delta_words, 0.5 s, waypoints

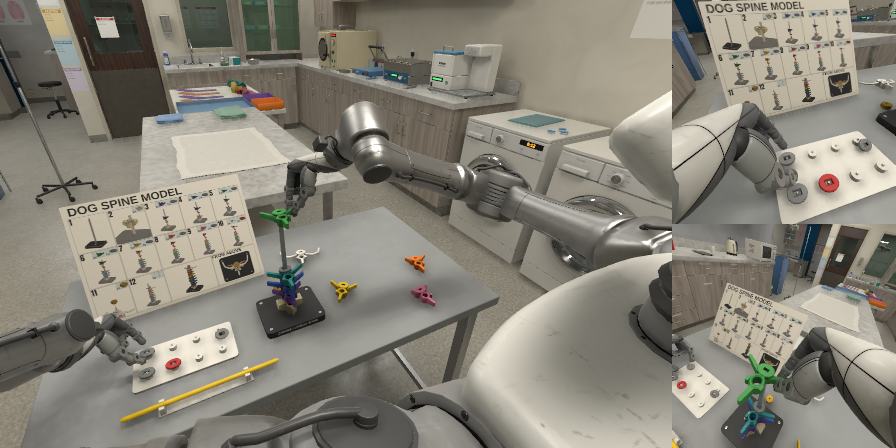R -94 344 641, -31 93 -21, -63 -4 77, 0, tips 17 43 134, 18 59 135, 7 48 68, -11 46 60. L -413 584 469, 44 87 24, 47 0 -88, 21, tips 14 -25 134, 16 -76 136, 7 -47 80, -11 -44 71. Base. Camera 1394, 0 51 86, 100 0 0

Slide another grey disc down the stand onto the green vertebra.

R down 7t504538479i508461475m500500500r500500500 L right 0 close 1t500501500i500500500m500500499r500500500 B500500500
